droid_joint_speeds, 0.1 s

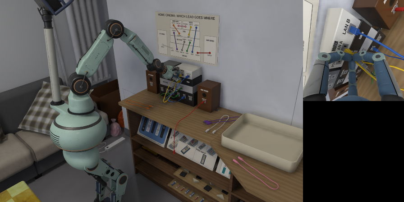R joints 23 29 109 145 24 29, 622 -215 233, 81 -12 -57, -56 12 -82, 3, tips 0 -13 133, 7 1 134, -8 0 134. Torso joints 277. Base. Camera -704 -1300 923, 62 64 -45, 69 -72 -7

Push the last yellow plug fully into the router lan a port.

[-0.02, 0.03, 0.00, 0.21, 0.06, -0.38, 1.00, 0.000, 0.000, 0.000, 0.000, 0.000, 0.000, 0.000, 0.000, 0.000, 0.000, 0.000, 0.000, 0.00]
